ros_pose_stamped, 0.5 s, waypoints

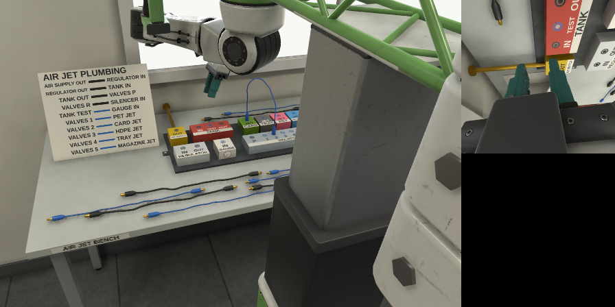R 775 -29 162, -5 34 -94, -99 -11 1, 29. Base. Camera -425 304 755, 77 -27 -57, -32 -95 2
pose: {position: {x: 0.7752, y: -0.0295, z: 0.1619}, orientation: {x: -0.734, y: 0.657, z: 0.133, w: 0.112}}
gripper: {position: 0.0294}
base: {forward: 0.0000, left: 0.0000, turn_left: 0.000}

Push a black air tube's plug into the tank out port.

pose: {position: {x: 0.8353, y: -0.0550, z: 0.0497}, orientation: {x: -0.547, y: 0.725, z: 0.252, w: 0.334}}
gripper: {position: 0.0344}
base: {forward: 0.0002, left: -0.0001, turn_left: 0.000}
